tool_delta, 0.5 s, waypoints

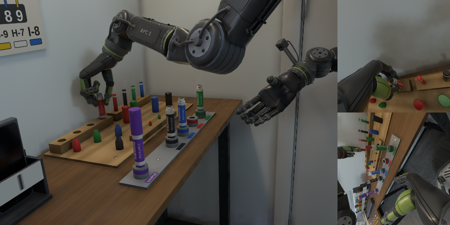R 199 212 744, -67 -8 -74, -49 79 37, 96, tips 15 -12 123, 21 106 124, 4 106 125, -13 107 122, -28 104 102. L -206 224 842, 0 100 0, 100 0 -7, 13, tips 15 -31 124, 24 -61 125, 7 -57 125, -10 -40 66, -21 -39 59. Camera 1045, -2 30 95, 100 6 0

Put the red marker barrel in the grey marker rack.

R500500500500500500500t500500500 L500502501500500500487t501484495i499508498m499506498r500500495l501500495
